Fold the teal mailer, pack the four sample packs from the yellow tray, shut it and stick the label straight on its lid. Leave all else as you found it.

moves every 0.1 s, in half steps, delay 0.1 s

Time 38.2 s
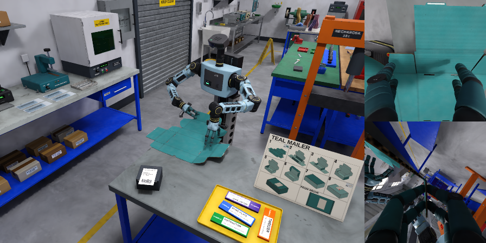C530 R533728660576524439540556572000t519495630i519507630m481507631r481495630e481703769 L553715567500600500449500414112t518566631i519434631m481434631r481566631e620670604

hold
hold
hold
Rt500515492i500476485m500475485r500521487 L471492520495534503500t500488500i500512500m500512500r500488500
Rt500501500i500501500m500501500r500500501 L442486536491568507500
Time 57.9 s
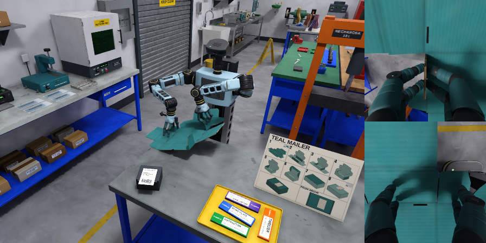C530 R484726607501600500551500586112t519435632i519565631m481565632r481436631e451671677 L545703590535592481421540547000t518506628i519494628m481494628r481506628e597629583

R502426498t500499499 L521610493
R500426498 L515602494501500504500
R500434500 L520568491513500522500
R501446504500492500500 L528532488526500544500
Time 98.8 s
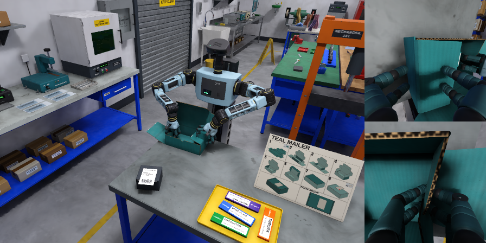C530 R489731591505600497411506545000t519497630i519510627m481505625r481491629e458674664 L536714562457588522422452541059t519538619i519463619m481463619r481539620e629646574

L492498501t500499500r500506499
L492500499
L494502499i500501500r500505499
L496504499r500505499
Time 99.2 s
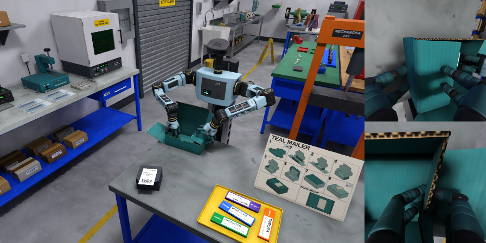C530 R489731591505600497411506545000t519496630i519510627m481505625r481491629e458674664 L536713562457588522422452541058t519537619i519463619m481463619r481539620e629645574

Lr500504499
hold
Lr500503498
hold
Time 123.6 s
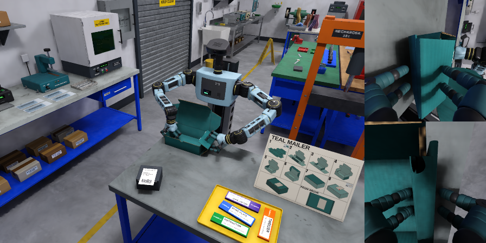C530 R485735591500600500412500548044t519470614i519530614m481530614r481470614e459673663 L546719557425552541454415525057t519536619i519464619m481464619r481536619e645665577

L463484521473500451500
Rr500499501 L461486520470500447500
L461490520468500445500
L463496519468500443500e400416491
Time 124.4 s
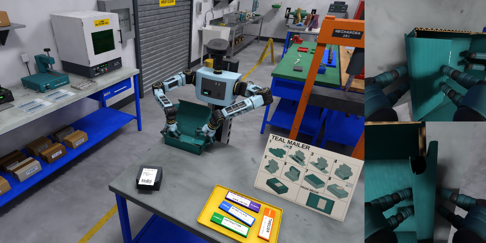C530 R485735591500600500412500548044t519470614i519530614m481530614r481470614e459673663 L535717563468593518418464545058t519536619i519463619m481463619r481536619e622641574

Rr500498501
hold
hold
Li500501500
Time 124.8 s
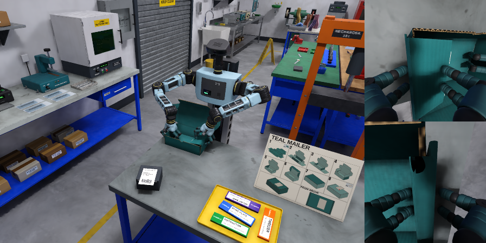C530 R485735591500600500412500548044t519470614i519530614m481530614r481470614e459673663 L535717563470594516417466545057t519536619i519463619m481463619r481536619e621641574

hold
Rt500499501r500498502 L496498501
Lm500501500
hold
hold
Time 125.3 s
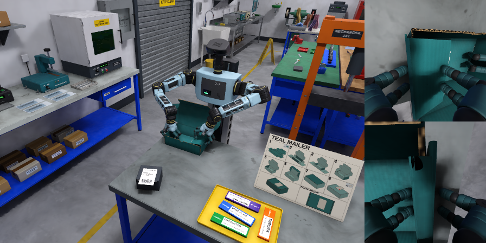C530 R484735591500600500412500548044t519470614i519530614m481530614r481470614e459673663 L535717563470594517417466545057t519536619i519463619m481463619r481536619e620641574

hold
L498508500492502487500i500502500
L499516496486500474500
L499522496481500465500e434486506
L496522497481500467500e439496505
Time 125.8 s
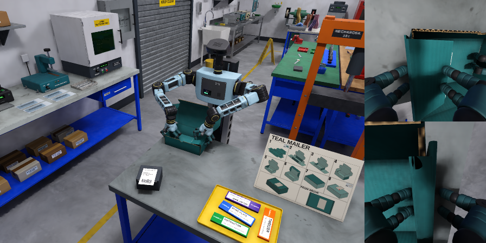C530 R485735591500600500412500548044t519470614i519530614m481530614r481470614e459673663 L535718563478597513415475546056t519536619i519464619m481463619r481536619e617640575

L498516502485500476500e457504502
L498508502
Lm500499500
hold
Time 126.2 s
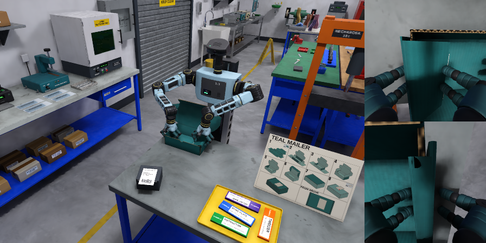C530 R484735591500600500412500548044t519470614i519530614m481530614r481470614e459673663 L535721562491599505413490548056t519536619i519464619m481464619r481536619e610639575

Li500501500
Rr500497501 Li500500501
Li500499500
hold
Rr500497501 L500502500
Rr500497501
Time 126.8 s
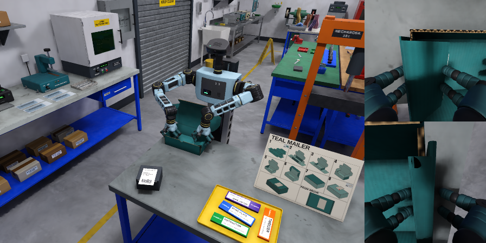C530 R484735591500600500412500548044t519470614i519530614m481530614r481470614e459673663 L535721562491600505413490548057t519536619i519463619m481463619r481536619e609639575

Rr500497502
hold
Lr500501500
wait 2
L498516502496500489500t500501499
L498530502491500482500
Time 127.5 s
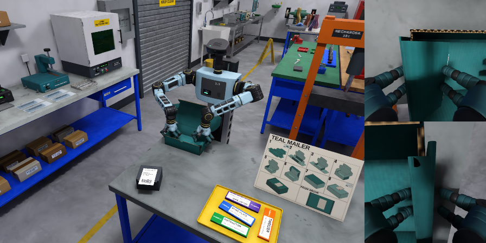C530 R484735591500600500412500548044t519470614i519530614m481530614r481470614e459673663 L535721562492600505413491548057t519536619i519463619m481463619r481537619e609639575

L498530502491500482500
hold
L500506500497500495500t500501500
hold
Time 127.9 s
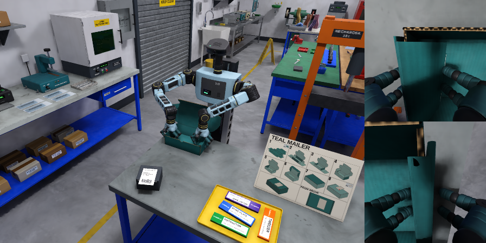C530 R484735591500600500412500548044t519470614i519530614m481530614r481470614e459673663 L534725562500600501412500548057t519536618i519463619m481463619r481537619e603640576

Lr500499500
Lt500501501
L500502500t500499500i500512491m500512491
L504504499t500499500
L511510496i500511492m500511492e509516493
L515516492t500495499i500504501m500504501r500492499e515518492
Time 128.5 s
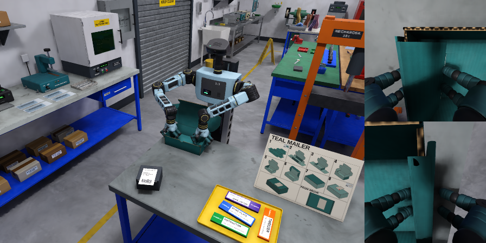C530 R484735591500600500412501548044t519470614i519530614m481530614r481470614e459673663 L535726562500600500412500548049t519536619i519472613m481472612r481537619e604641576

L520518491t500484495i500513498m500513498r500476492e518522491
L518520491t500479491i500520492m500520492r500469485
L515520492t500487495i500515494m500515494r500479491
L511518496t500489487i500512487m500512487r500486483
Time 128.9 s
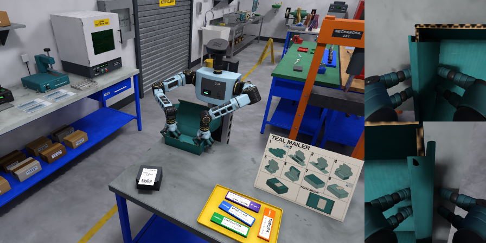C530 R484735591500600500412501548044t519470614i519530614m481530614r481470614e459673663 L538729560500600500412500548017t519519613i519486609m481486609r481515612e607643574

L504512499t500497497i500498501m500498501r500501498
L502510500t500498499i500496504m500495504
L500504500i500494507m500494507r500502502
Lt500500502
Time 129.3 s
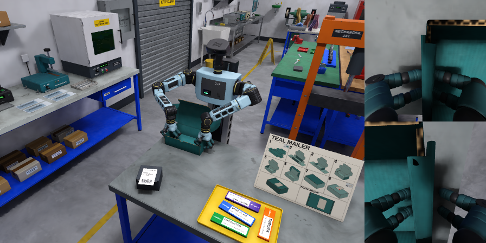C530 R484735591501600500412501548044t519469614i519530614m481530614r481470614e459673663 L539731560500600500412500548011t519514608i519487608m481487608r481514608e607644574

Rt500500499 Li500499501m500499501
Rt500500499 Li500500499m500501499r500500501
Rt501500500 Li500501499m500501499
Rt500499500
L500502500t500499500r500499500
Rt500499501 L500508500
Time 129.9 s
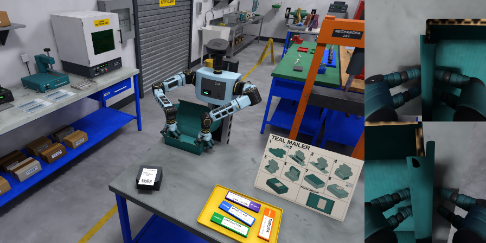C530 R484735591501600500412501548044t519470614i519530614m481530614r481470614e459673663 L539731560500600500412500548013t519515610i519486609m481486609r481515610e607644574

L500516500
L500520500r500499500
L502520500
L502516500r500498500
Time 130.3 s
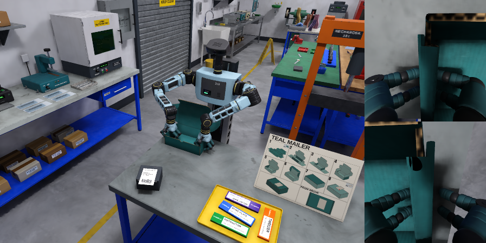C530 R484735591501600500412501548044t519470614i519530614m481530614r481470614e459673663 L539733560501600500412500548012t519514610i519486609m481486609r481515609e606645574

L502514500t500499499
hold
hold
hold
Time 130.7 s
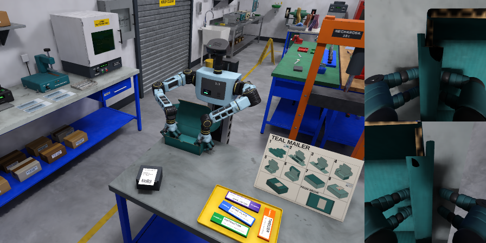C530 R484735591501600500412501548044t519470614i519530614m481530614r481470614e459673663 L539734560500600500412500548012t519514609i519486609m481486609r481513609e606646574

Lt500501500r500500499
hold
hold
hold
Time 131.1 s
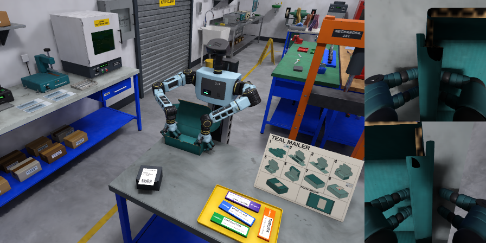C530 R484735591501600500412501548044t519470614i519530614m481530614r481470614e459673663 L539734560500600500412500548012t519514609i519486609m481486609r481514609e606646574

hold
hold
hold
Lt500498500i500502500m500502500
Lt500493495i500510493m500510493r500490493
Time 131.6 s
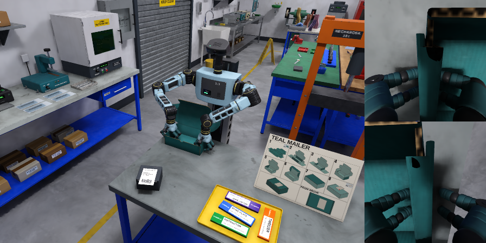C530 R484735591501600500412501548044t519470614i519530614m481530614r481470614e459673663 L539734560500600500412500548013t519515609i519486609m481486609r481514609e606646574

L502512500t500488490i500518485m500518485r500482485
Lt500487488i500520481m500520481r500480481
Lt500490491i500516485m500515486r500483484
L502512502t500491493i500513488m500513489r500485487
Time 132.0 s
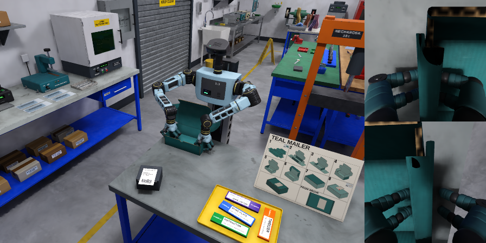C530 R484735591501600500412501548044t519470614i519530614m481530614r481470614e459673663 L539734560500600500412500548004t519511607i519491607m481491607r481511607e606646574

Lt500493495i500511490m500511491r500486489
Li500510491m500510492r500487490
Lt500494495i500510492m500509492r500488490
Lt500494496i500509493m500509493r500488491
Lr500489491
Rt500499500 Lt500495496m500508493
Li500508493r500490492
Lt500498498i500504497m500504497r500495496
L502510500t500501500i500499500m500499500r500501500
L502506500t500502500i500498500m500498500r500502500
L502498500t500504500i500496500m500496500r500504500
L500486500t500511501i500487501m500487501r500511501
L500468500t500521507i500480506m500481506r500520506
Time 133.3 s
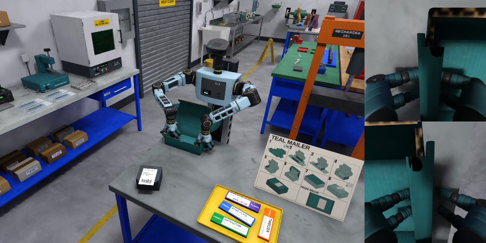C530 R484735591501600500412501548044t519470614i519530614m481530614r481470614e459673663 L539733560501600500412500548015t519517608i519486608m481486607r481516608e606646574

L498456502t500517507i500484506m500484506r500520506
L498452502t500508504i500490505m500490505r500517505
L500464502t500501501r500511503
hold
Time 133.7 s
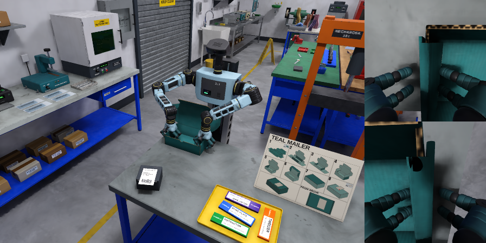C530 R484735591501600500412501548044t519470614i519530614m481530614r481470614e459673663 L539726560500600500412500548044t519531614i519470614m481471613r481532616e608643574

Lm500499501r500501499
Lr500498498
Lr500497498
hold
Rt501499501 L498502502i500505496m500505496
L493510503i500509495m500509495
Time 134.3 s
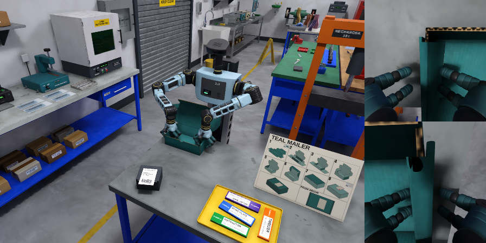C530 R484735591501600500412501548044t519470614i519530614m481530614r481470614e459673663 L539725560500600500412500548045t519531615i519470614m481470614r481531615e608642574

L491520505m500509495
Rr500498502 L493526505i500509497m500509497
L500526502i500506499m500506499
Rt500498501 L502520500i500505500m500505500
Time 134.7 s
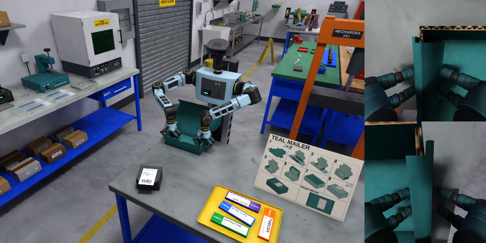C530 R484735591501600500412501548044t519470614i519530614m481530614r481469614e459673663 L538728561500600501412500548035t519531614i519480609m481480609r481531614e607644574

L502516500i500505500m500505500
L502510500t500495498i500505497m500505497r500492497
Rt500498501 Lt500486494i500513490m500513490r500480491
Lt500480489i500519483m500519483r500471482
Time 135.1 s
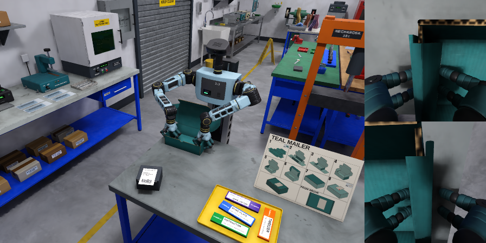C530 R484735591501600500412501548044t519470614i519530614m481530614r481469614e459673663 L538731560500600500412500548027t519528613i519485608m481485608r481528613e607645574

Lt500484490i500517484m500517484r500475483
Rr500498502 Lt500487489i500517488m500517488r500482482
Rr500497502 Lt500493494i500517493m500517493r500487489
L495502505t500496497i500514497m500514497r500491493
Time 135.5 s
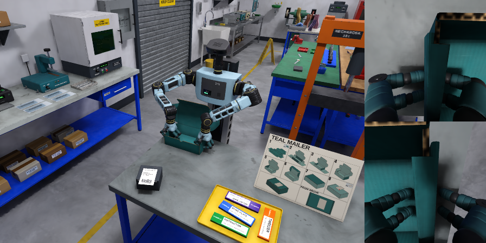C530 R484735591501600499412501548044t519470614i519530614m481530614r481470614e458673663 L539731560500600501412500547003t519513606i519494602m481494602r481513606e607645574

L495510505t500498498i500511497m500511497r500494495
Rr500496502 L495514505t500499499i500507498m500507498r500495496
L495518505t500500499i500504499m500504499r500497497
L495522505t500501500i500502500m500502500r500498498
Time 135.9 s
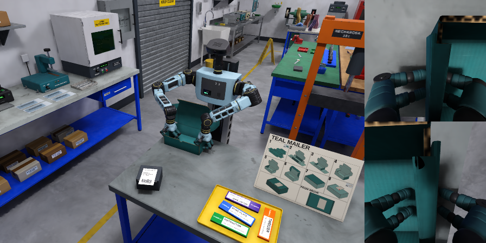C530 R484735591501600499412501548044t519469614i519530614m481530614r481471614e458673663 L539732560500600501412499547004t519516608i519496605m481496605r481516608e607646574

L495526505i500501502m500501502r500499499
Rr500496502 L495524505i500502501m500502501
Rr500495502 Lt500498498i500505498m500505498r500496498
Li500505498m500505498
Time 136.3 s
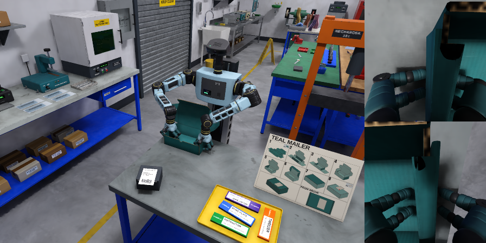C530 R484735591501600499412501548045t519469614i519530614m481530614r481471614e459673663 L539734560500600501412499548006t519517608i519495607m481495606r481517607e607647573

Lt500498499
hold
hold
L493512503t500497498i500507496m500507496r500494496
Rr500494501 Lt500492495i500513490m500513490r500487491
L493514503t500488490i500518483m500518483r500481484
Rt500499500
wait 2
Lt500494495i500510492m500510492r500490493
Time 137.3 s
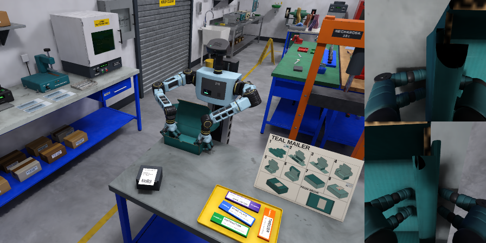C530 R484735591501600499412501548044t519470614i519530614m481530614r481470614e459673663 L539734560499600501412499548003t519515606i519497606m481497606r481515606e607647573

Lt500499500i500499500m500500501r500500501
Lt500502500i500498500m500498500r500502500
Lt500504500i500496500m500496500r500504500
L495514503t500508502i500486501m500486501r500508502
Lt500509503i500481502m500481502r500509503
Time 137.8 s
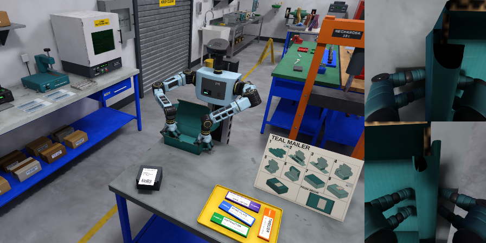C530 R484735591501600499412501548044t519470614i519530614m481530614r481470614e459673663 L538734560499600501412498548010t519519607i519493606m481493606r481518607e607647573

Lt500506502r500509503
Li500492501m500492501r500507502
Lt500501501i500498501m500498501r500505502
L497512504t500497499i500504499m500504499r500497499
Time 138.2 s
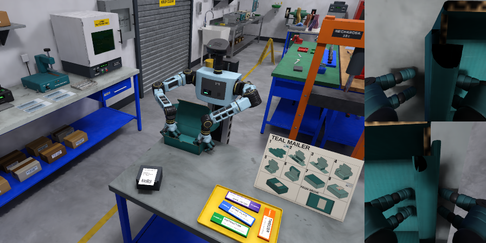C530 R484735591501600499412501548044t519470614i519530614m481530614r481470614e459673663 L538734560498600501412498548033t519525609i519476608m481477608r481526610e607647573

Lt500492496i500511495m500511495r500488494
Lt500487492i500517489m500517489r500480487
Lt500488492i500516489m500516489r500482487
Lt500496497i500505497m500505497r500493496
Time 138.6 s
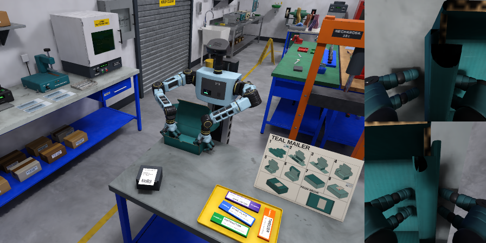C530 R484735591501600499412501548044t519470614i519530614m481530614r481470614e459673663 L538734560498600501412498548017t519519607i519485604m481486604r481517606e607647573

Lt500507503i500487508m500486508r500511506
Lt500509503i500482509m500482509r500513507
Li500485507m500485507r500514506
Lt500502501i500494502m500494502r500510503
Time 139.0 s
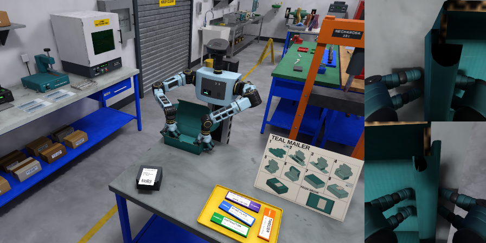C530 R484735591501600499412501548044t519470614i519530614m481530614r481470614e459673663 L538734560498600501412498548027t519522609i519480608m481479608r481523609e607647573

Lm500499500r500502500
Lt500503501i500498501m500498501r500501500
L497508504t500508506i500494505m500494505r500504504
L497506504t500510506r500504504
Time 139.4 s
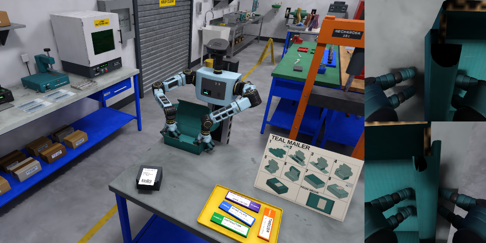C530 R484735591501600499412501548044t519470614i519530614m481530614r481470614e459673663 L538734560498600501412498548034t519525610i519475610m481475610r481526611e607647573

L497500504t500508505
L497494504t500505502
L497486504t500504502r500501501
L500476502i500499500
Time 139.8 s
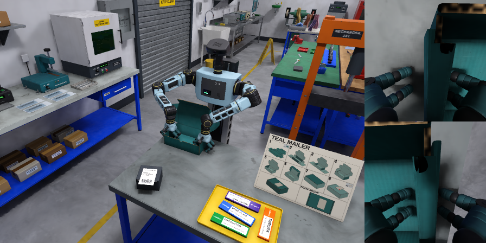C530 R484735591501600499412501548044t519470614i519530614m481530614r481470614e459673663 L538734561499600501412498548045t519531615i519471614m481470614r481530614e607647573

L502460500t500500499e499476506
L502450500t500498499
L500458500t500498498
Lt500499499r500499499
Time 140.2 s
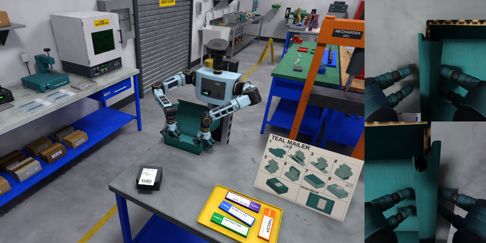C530 R484735591501600499412501548044t519470614i519530614m481530614r481470614e458673663 L538728561500600500412500548046t519532615i519470614m481470614r481531615e607643574

hold
hold
Rt499500500
hold
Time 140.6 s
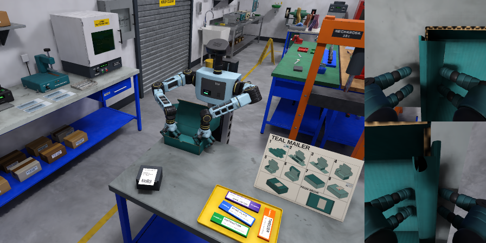C530 R484735591501600499412501548044t518470614i519530614m481530614r481469614e459673663 L538725561500600500412500548045t519530614i519470614m481470614r481530614e607642575

L502500500
Li500503497m500503497
Rt500499501r500496501 L500512502t500496499i500506498m500506498r500494498
L498528502
Rt500498501 L500538502t500495498i500505499m500504499r500494498
L502540502t500497498r500496498
